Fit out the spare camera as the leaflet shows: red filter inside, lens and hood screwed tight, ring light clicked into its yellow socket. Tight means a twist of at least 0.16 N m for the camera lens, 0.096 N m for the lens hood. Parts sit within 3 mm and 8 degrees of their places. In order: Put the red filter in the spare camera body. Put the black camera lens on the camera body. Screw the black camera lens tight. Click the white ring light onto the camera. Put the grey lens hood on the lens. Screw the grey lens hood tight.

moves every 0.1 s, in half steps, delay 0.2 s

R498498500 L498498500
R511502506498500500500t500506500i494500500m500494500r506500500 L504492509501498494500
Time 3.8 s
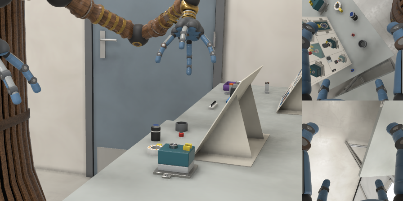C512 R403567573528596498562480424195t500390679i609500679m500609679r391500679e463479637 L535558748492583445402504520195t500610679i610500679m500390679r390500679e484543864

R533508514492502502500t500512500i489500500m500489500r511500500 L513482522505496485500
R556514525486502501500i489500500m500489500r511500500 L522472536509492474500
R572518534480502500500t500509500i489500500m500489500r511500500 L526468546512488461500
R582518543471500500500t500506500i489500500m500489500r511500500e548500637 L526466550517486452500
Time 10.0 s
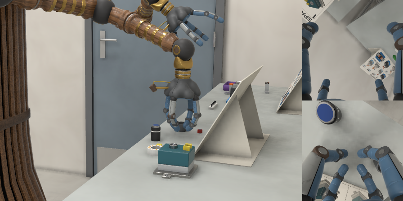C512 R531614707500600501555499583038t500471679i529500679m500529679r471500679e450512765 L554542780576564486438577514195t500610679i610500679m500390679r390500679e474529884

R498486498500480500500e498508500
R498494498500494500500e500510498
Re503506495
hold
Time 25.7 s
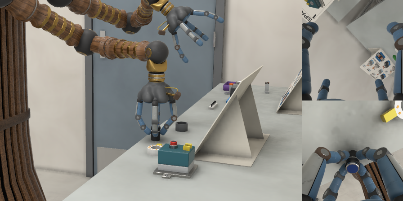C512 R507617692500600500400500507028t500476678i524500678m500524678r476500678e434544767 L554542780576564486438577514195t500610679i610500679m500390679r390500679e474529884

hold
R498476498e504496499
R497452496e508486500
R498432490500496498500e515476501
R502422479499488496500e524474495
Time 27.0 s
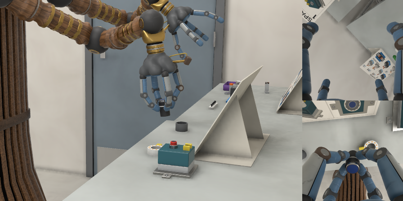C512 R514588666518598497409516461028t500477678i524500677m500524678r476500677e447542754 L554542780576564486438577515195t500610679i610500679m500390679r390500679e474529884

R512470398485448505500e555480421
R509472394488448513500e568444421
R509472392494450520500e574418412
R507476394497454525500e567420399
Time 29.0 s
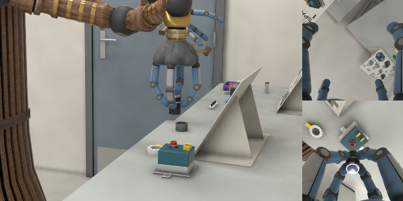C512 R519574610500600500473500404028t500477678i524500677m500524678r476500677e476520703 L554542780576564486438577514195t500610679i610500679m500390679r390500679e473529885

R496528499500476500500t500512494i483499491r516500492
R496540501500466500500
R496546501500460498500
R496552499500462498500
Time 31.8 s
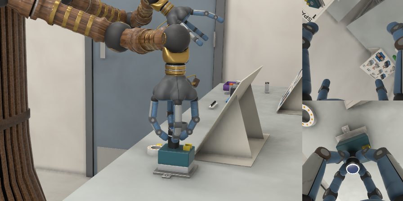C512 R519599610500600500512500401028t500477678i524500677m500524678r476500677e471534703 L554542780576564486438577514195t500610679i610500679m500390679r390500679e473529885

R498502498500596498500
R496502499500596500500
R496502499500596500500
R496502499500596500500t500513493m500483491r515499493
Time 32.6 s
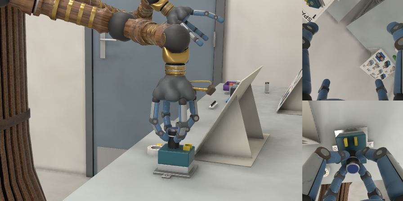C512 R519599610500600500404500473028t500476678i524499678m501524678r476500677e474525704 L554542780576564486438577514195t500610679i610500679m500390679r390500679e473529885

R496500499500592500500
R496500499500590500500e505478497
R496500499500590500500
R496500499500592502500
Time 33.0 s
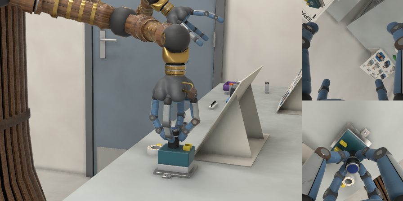C512 R519599610500600500410500545028t500476678i524499678m501524678r476500678e475520705 L554542780576564486438577514195t500610679i610500679m500390679r390500679e473529885

R496500499500592502500
R496500499500590500500
R496500499500590500500
R496500499500590500500
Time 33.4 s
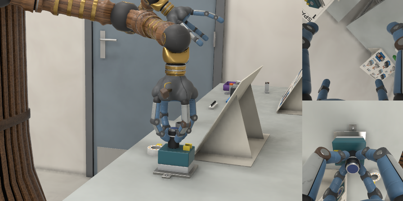C512 R519599610500600500461500592028t500476678i524499677m500524678r476500678e476515704 L554542780576564486438577514195t500610679i610500679m500390679r390500679e473529885

R496500499500590500500
R496500499500590502500
R496500499502592502500e502500487
R496500499502592500500
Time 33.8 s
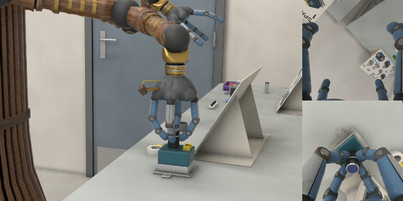C512 R519599610500600500530500595028t500477678i524499677m500524678r476500678e477513705 L554542780576564486438577514195t500610679i610500679m500390679r390500679e473529885

R496500499500590500500
R496500499500590500500
R496500499502590500500
R496500499502590500500
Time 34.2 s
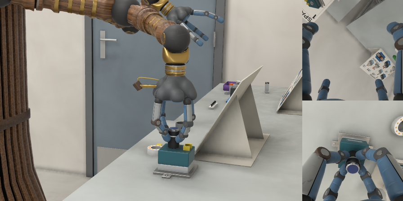C512 R519599610500600500585500552028t500477677i524500677m500524678r476500678e477511704 L554542780576564486438577514195t500610679i610500679m500390679r390500679e473529885

R496500499500590500500
R496500499500590500500
R498500498502592500500
R498500498502592500500
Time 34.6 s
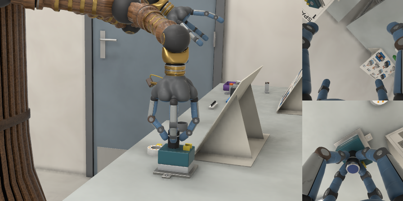C512 R519599610500600500599500485028t500477677i524500678m501524678r476500678e477509704 L554542780576564486438577514195t500610679i610500679m500390679r390500679e473529885

R496500499500590500500
R496500499500568500500t500506497i491500496m500491496r507499497
R498500498500532500500t500499500i499500500m499500500r500500501
Ri501500500m500501500r499500500
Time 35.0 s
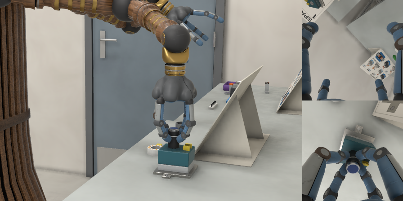C512 R519599610500600500565500424028t500477677i524499678m501524678r477500678e478507704 L554542780576564486438577514195t500610679i610500679m500390679r390500679e473529885

Rt500499500i501500500m500502500r498500500
Rt500498499i502500499m500502499r498500499
Rt500498500r498500500
Rt500498500r498500500
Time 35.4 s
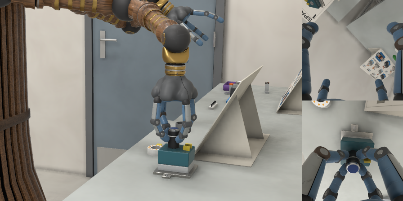C512 R519599610500600500553500415032t500475678i526499678m501526678r475500678e478506703 L554542780576564486438577514195t500610679i610500679m500390679r390500679e473529885

Ri501500500
R496500499500478500500m500501500
R496500499500440500500t500499501i501501501m499502501r498500501
R498498498500416500500t500498501i502501501
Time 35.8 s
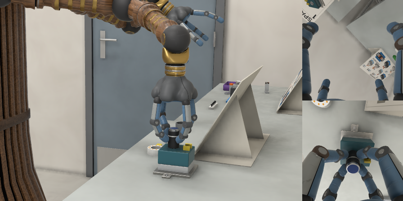C512 R519600610500600500555500417035t500473678i528499677m501527677r473500678e478507703 L554542780576564486438577515195t500610679i610500679m500390679r390500679e473529885

R498498500500408500500
R498500500502408500500r498500500
R498500498500408500500t500499500
R497498496500408500500m500501500
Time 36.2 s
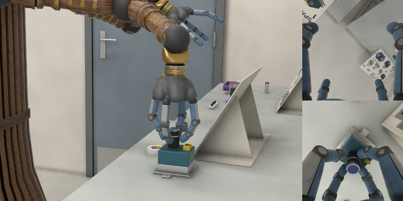C512 R519600610500600500594500467039t500471679i529500678m500529678r471500679e478507704 L554542780576564486438577514195t500610679i610500679m500390679r390500679e473529885

R498498498500408500500
R498498498500408500500
R496498501500408500500
R498498500500408500500
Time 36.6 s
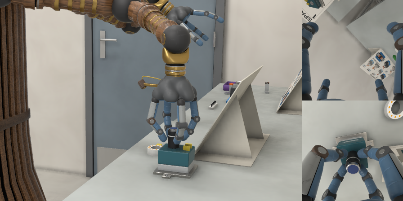C512 R519600610500600500593500537040t500470679i529500678m500530678r470500679e478508703 L554542780576564486438577514195t500610679i610500679m500390679r390500679e473529885

R498500498500408500500e499518494
R498500498500408500500
R498500498500410500500
R498498498500410500500
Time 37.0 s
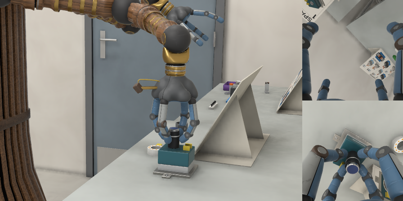C512 R519600610499600500545500589040t500470679i529500678m500530678r470500679e477509704 L554542780576564486438577514195t500610679i610500679m500390679r390500679e473529885

R496500499500408500500
R496500499500408498500
R496498499500408498500
R498498498500408500500e497526495
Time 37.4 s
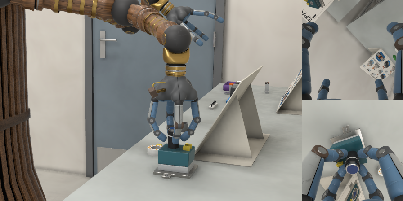C512 R519600610499600500475500597040t500470679i529500678m500530678r470500679e477511704 L554542780576564486438577514195t500610679i610500679m500390679r390500679e473529885

R498500498500408500500e489562496
R498500498500408500500e489560494
R498500498500408500500
R498500498502408500500
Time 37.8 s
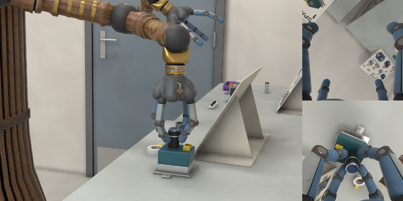C512 R519600610500600499417500556040t500470679i529500678m500530678r470500679e476518705 L554542780576564486438577514195t500610679i610500679m500390679r390500679e473529885

R496500499502410500500
R496498499500410500500e494524493
R498498498500408498500
R498500498500408500500
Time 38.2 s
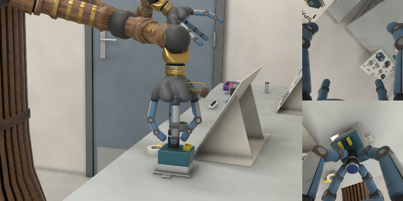C512 R519600610500600500401500489040t500470679i529500678m500530678r470500679e475523704 L554542780576564486438577514195t500610679i610500679m500390679r390500679e473529885

R496500499500408500500
R496500499502408500500
R498498498502408500500
R498500498500408500500
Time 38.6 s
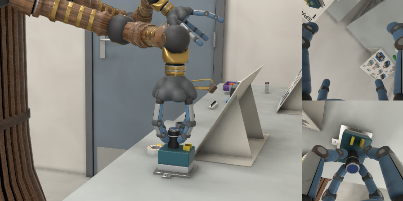C512 R519600610500600499433500426040t500470679i529500678m500530678r470500679e473528704 L554542780576564486438577514195t500610679i610500679m500390679r390500679e473529885

R498500498500406500500
R498498498500416500500t500504500i496500500m500496500r504500500e492526489
R496500499500440500500t500510500i491500500m500491500r510500500
R498500498502466500500t500502499i496500499m500497499r504500499
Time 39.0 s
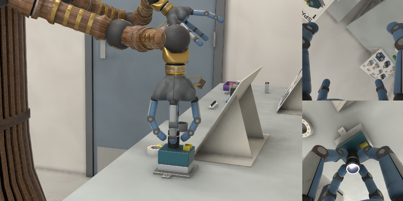C512 R519599610500600500499500400040t500470679i529500678m500530678r470500679e472532704 L554542780576564486438577514195t500610679i610500679m500390679r390500679e473529885

R498500498502486500500t500506497i489500495m500490495r511500495
Rt500510494i483499491m500484491r515500491
Rt500508496i487499493m501488494r511500494
hold
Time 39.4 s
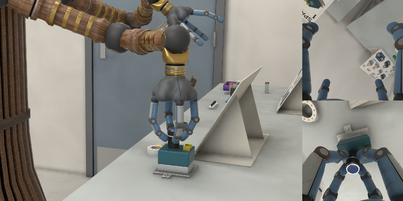C512 R519600610500600500522500402030t500475678i525501678m500525677r476500678e471535702 L554542780576564486438577515195t500610679i610500679m500390679r390500679e473529885

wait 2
R496494501
hold
Rt500508496i486499493m501487494r512500494
Rt500510495i484499492m501485493r514500493
Rt500511494i482499490m501483491r516500491
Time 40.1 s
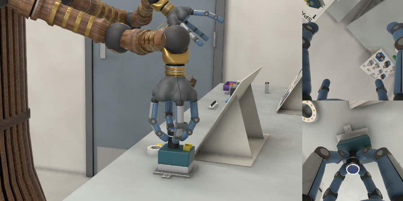C512 R519600610500600500522500402029t500476677i525500678m500524677r476500677e471535703 L554542780576564486438577515195t500610679i610500679m500390679r390500679e473529885

R496494499500506500500
R498494498500538500500r515500492
R498494500500576500500
R496494501500592500500
R498494498500594500500
R496494499500592500500
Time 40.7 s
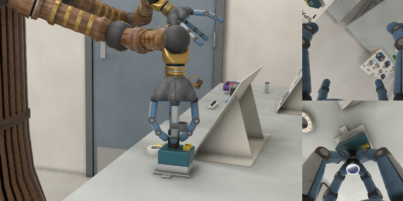C512 R519600610500600500491500400028t500476677i525500678m500524677r477501677e472533703 L554542780576564486438577514195t500610679i610500679m500390679r390500679e473529885

R496494499500592498500
R496494499500592500500
R498494498500592500500
R498494498500592500500
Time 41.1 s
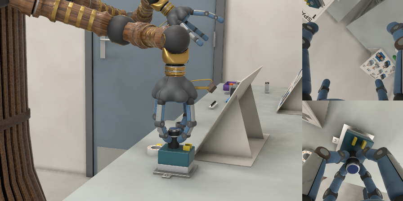C512 R519600610500600500428500431028t500476677i525500678m500524677r477500677e473527704 L554542780576564486438577514195t500610679i610500679m500390679r390500679e473529885

R496494499500592500500
R496494499500592500500
R496494499500592500500
R496494499500592500500
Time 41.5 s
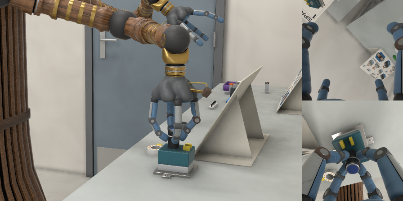C512 R519600610500600500400500496028t500476677i525500678m500524677r477500677e475522705 L554542780576564486438577514195t500610679i610500679m500390679r390500679e473529885

R496494499500592500500
R496494499500592500500
R496494499500592500500i482500490m502485492r515499492
R496494499500592500500
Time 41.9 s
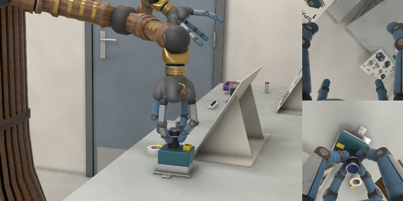C512 R519600610500600500422500563028t500476677i525500678m500524677r477500677e476518705 L554542780576564486438577514195t500610679i610500679m500390679r390500679e473529885

R496494499500592500500
R496494499500592502500
R496494499500592502500
R494494499500592500500
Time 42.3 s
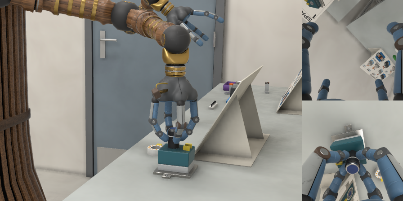C512 R519600610500600500483500599028t500476677i524500678m500524677r476500677e476515705 L554542780576564486438577515195t500610679i610500679m500390679r390500679e473529885

R494494499500592500500
R494494499500592500500e501498494
R494494499500592500500
R494494499502592500500
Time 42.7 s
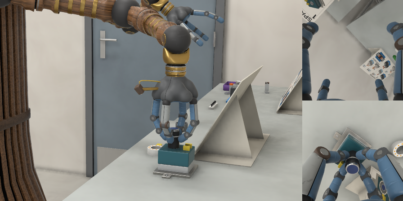C512 R519600610500600500552500585028t500476677i524500677m500524677r476500677e477512704 L554542780576564486438577515195t500610679i610500679m500390679r390500679e473529885

R494494499502592500500
R494494501500592500500
R496494501500592500500i482498490m502484491
R496494501500592500500
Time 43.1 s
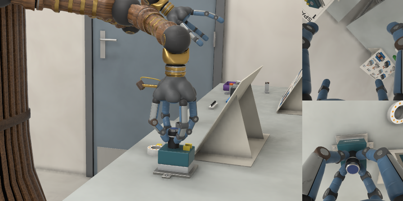C512 R519600610500600500595500530028t500476677i524500678m500524677r476500677e477510704 L554542780576564486438577515195t500610679i610500679m500390679r390500679e473529885

R494494501500592500500
R496494501502592500500
R496494501502592500500
R496494501500584500500t500508496i486499493m502488494r511499495
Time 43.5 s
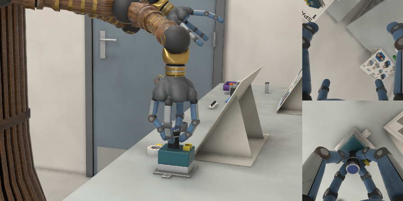C512 R519600610500600500591500460028t500476677i524500678m500524677r476500677e477508704 L554542780576564486438577515195t500610679i610500679m500390679r390500679e473529885

R496494501500552500500t500503499i495500498m500496499r504500499
Rt500499500i501500500m500501500r499500500
Rt500499500m500501500r499500500
Rt500498499i501500499m500501499r498500499
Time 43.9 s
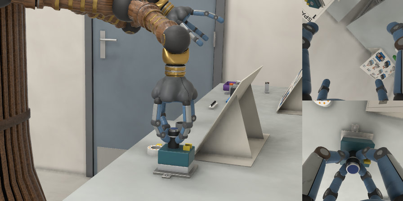C512 R519600610500600500554500416029t500476678i525500678m501525678r476501678e478507704 L554542780576564486438577515195t500610679i610500679m500390679r390500679e473529885

Rm500501499
Rt500499500
hold
R498500498500494500500
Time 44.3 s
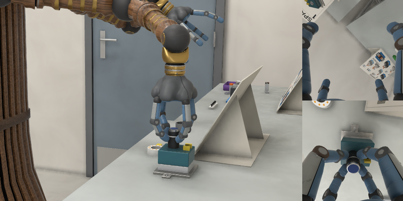C512 R519599610500600500554500416034t500474677i527500678m501527678r474501677e478506704 L554542780576564486438577514195t500610679i610500679m500390679r390500679e473529885

R498500498500462500500
R496500499500426500500
R496498499500410500500t500498501i502500501m499501501r498499501
R498498498500410500500r497499501
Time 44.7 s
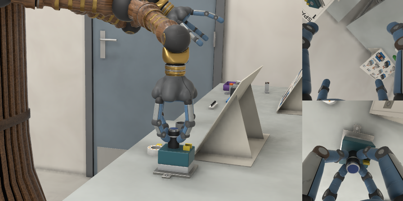C512 R519599610500600500570500429034t500473677i527500677m501527677r474501677e478507703 L554542780576564486438577514195t500610679i610500679m500390679r390500679e473529885

R498500498500410500500
R498500498500410500500m500501501r498500501
R498498498500410500500t500499501i501500501
R498498500500408500500r499500501
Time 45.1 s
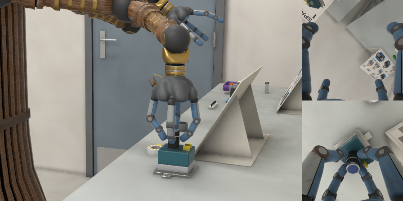C512 R519600610500600500600500491037t500472678i528500678m500529678r471500678e478507704 L554542780576564486438577514195t500610679i610500679m500390679r390500679e473529885

R496498501500408500500t500499500i501500500m500501500
R496498499500410500500t500499500i501500500r499500500
R498498498500410500500
R498500498500410500500e499516494
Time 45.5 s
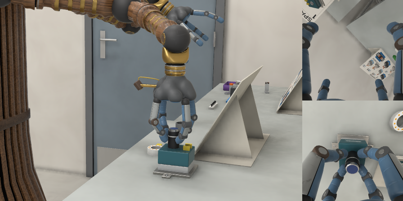C512 R519599610500600500581500559039t500471679i529500679m500530679r470500679e477508704 L554542780576564486438577514195t500610679i610500679m500390679r390500679e473529885

R498500498500410500500
R498500498500410500500
R498498498500410500500
R496498499500410500500
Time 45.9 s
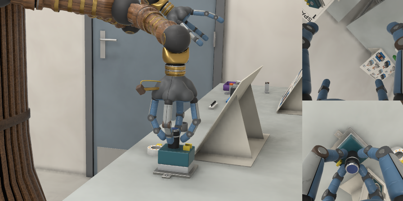C512 R519600610500600500523500597040t500470679i530500679m500530679r470500679e477510704 L554542780576564486438577515195t500610679i610500679m500390679r390500679e473529885

R496498499500410500500
R498500498500410500500
R498500498500410500500e495530497
R498498498500410500500e488562500
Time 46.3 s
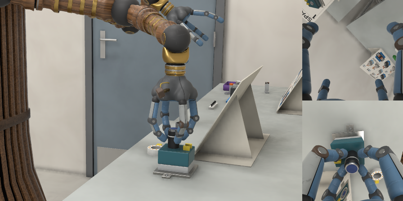C512 R519599610499600500455500589040t500470679i530500679m500530679r470500679e477511704 L554542780576564486438577514195t500610679i610500679m500390679r390500679e473529885

R496500499502410500500e487560497
R496500499502410500500
R498500498502408498500
R498500498500408498500
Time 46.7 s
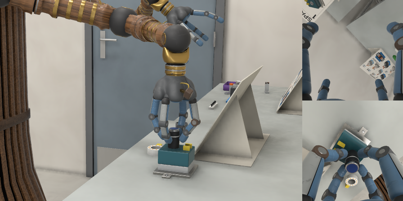C512 R519599610499600500408499538040t500470679i530500679m500530679r470500679e475521705 L554542780576564486438577514195t500610679i610500679m500390679r390500679e473529885

R498498498500406500500
R498498498500406500500e494524491
R498500498500406500500
R496500499500406500500
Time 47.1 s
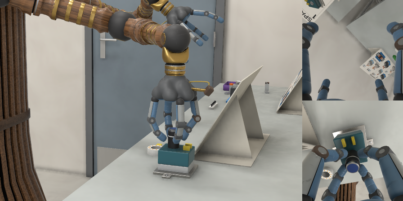C512 R519599610500600499406500467040t500470679i530500679m500530679r470500679e474524705 L554542780576564486438577514195t500610679i610500679m500390679r390500679e473529885

R498498498502406500500
R498500498502406500500
R498500498500406500500
R498498498500412500500t500504500i496500500m500496500r503500500
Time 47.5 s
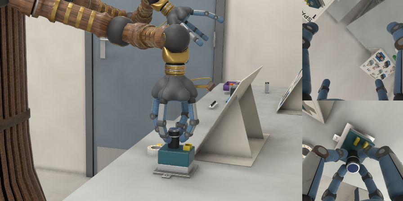C512 R519599610500600500453500412040t500470679i530500679m500530679r470500679e473529704 L554542780576564486438577514195t500610679i610500679m500390679r390500679e473529885

R496500499500436500500t500505500i495500500m500495500r509500500
R498500498500462500500t500505500i495500500m500495500r510500500
R498498498502482500500t500505500i495500500m500495500r505500500
Rt500505500i494500500m500498500r500500499
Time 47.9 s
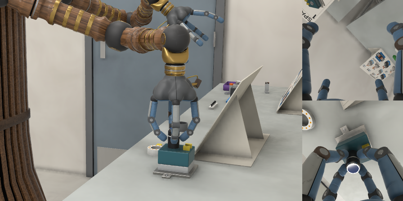C512 R519600610500600499508499400033t500474679i527500679m500527679r474500679e471533703 L554542780576564486438577514195t500610679i610500679m500390679r390500679e473529885

Rt500504498i493500497m500494497r507501497
Rt500508495i488500493m500488493r514501493
R496500499500514500500t500510494i485499491m501484492r517500492
R496500499500550500500t500509495m500486493
R498498498500582500500i485500492
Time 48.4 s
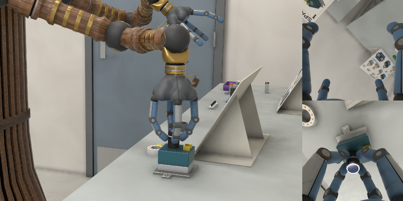C512 R519599610500600500513500401029t500476679i525500679m500525679r476500679e471533703 L554542780576564486438577514195t500610679i610500679m500390679r390500679e473529885

R498498498500594500500t500510495i484501492m498485493
R498498498500594500500t500512494i481501490m498483491r518500491e505486497
R498498498500594500500t500513492i479501488m498481489r520500489
R496498499498596500500t500513493
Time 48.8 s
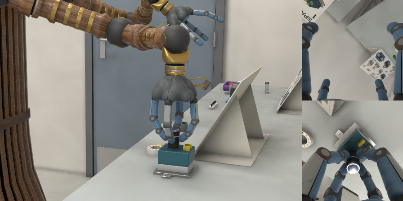C512 R519600610500600500460500408028t500476679i525499679m501524678r477500679e473529704 L554542780576564486438577514195t500610679i610500679m500390679r390500679e473529885

R496498499498596500500m499481490
R496498499500596498500i480502489
R496498499500594500500
R496498499500594500500
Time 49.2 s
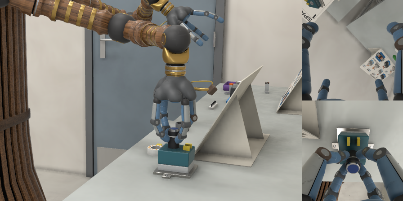C512 R519600610500600500409500459028t500476678i525499678m501524678r477500678e474525704 L554542780576564486438577514195t500610679i610500679m500390679r390500679e473529885

R496498499500594500500
R496498499500592500500
R496498499500590500500
R494498499500590500500
